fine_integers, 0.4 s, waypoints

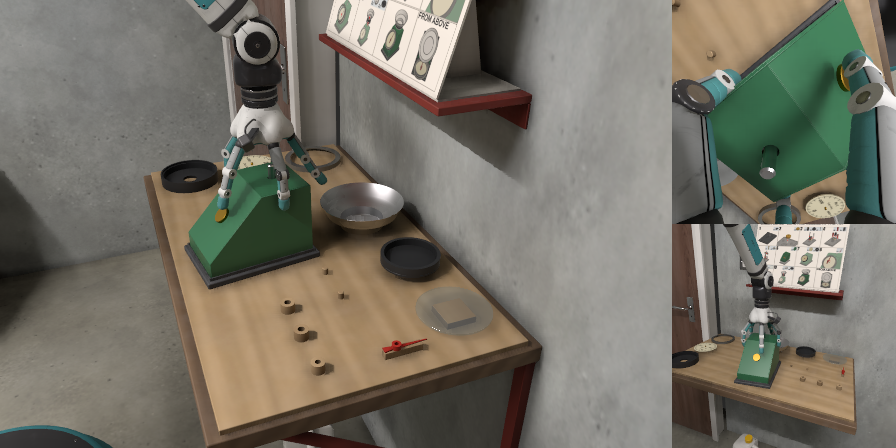R 616 -212 136, 0 0 -100, 8 100 0, 130, tips 0 -76 147, 90 -29 145, 42 57 148, -43 57 147, -95 -31 143. Base. Camera 205 -1087 604, 46 73 -50, 84 -54 -1
61572,-21160,13646,-1238,-31377,-31,12964,0,-7632,14676,8951,-2924,14517,4170,5705,14760,-4258,5741,14708,-9486,-3098,14322,0,0,0

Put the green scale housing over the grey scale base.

61557,-21211,13455,-1242,-31368,-16,11726,0,-7738,14672,8929,-2926,14528,4218,5712,14807,-4267,5745,14700,-9586,-3098,14322,1,1,2
